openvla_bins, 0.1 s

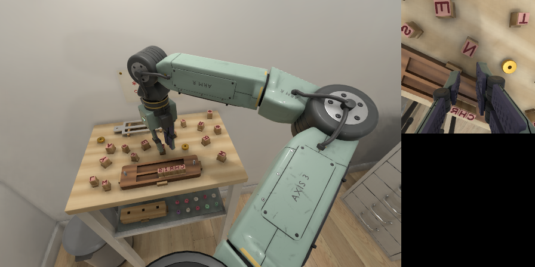R -111 33 558, 0 73 68, 78 -43 46, 22. Base. Camera 475, 0 -73 -68

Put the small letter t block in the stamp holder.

128 126 131 127 137 137 55 128 128 128
